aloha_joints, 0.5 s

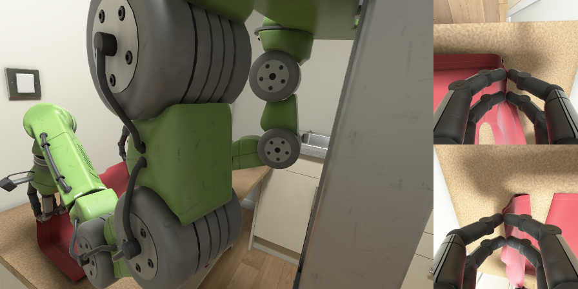R joints -6 -13 68 72 118 147 -51, 533 -162 168, 27 -1 -96, -96 7 -27, 0, tips 18 -10 145, 18 5 143, -18 8 144, -18 -8 144. L joints -12 -8 48 83 127 135 -44, 529 111 97, 27 -1 -96, 96 -7 27, 0, tips 18 8 145, 18 -7 143, -18 -7 144, -18 8 144. Torso joints 696. Base. Camera -61 376 466, 43 -86 -28, -88 -47 10
[-0.214, -0.144, 0.834, 1.440, 2.211, 2.364, -0.762, 0.00, 0.018, 0.008, 0.145, 0.018, -0.007, 0.143, -0.018, -0.007, 0.144, -0.018, 0.008, 0.144, -0.103, -0.226, 1.193, 1.263, 2.064, 2.561, -0.883, 0.00, 0.018, -0.010, 0.145, 0.018, 0.005, 0.143, -0.018, 0.008, 0.144, -0.018, -0.008, 0.144, 0.696, 0.000, 0.000, 0.000]

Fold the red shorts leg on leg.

[-0.237, -0.313, 0.844, 1.643, 2.227, 2.319, -0.715, 0.00, 0.018, -0.010, 0.135, 0.018, 0.017, 0.130, -0.018, 0.017, 0.130, -0.018, -0.018, 0.129, -0.147, -0.533, 1.264, 1.573, 2.027, 2.572, -0.866, 0.00, 0.018, 0.007, 0.136, 0.018, -0.017, 0.130, -0.018, -0.017, 0.130, -0.018, 0.017, 0.130, 0.696, 0.000, 0.000, 0.000]
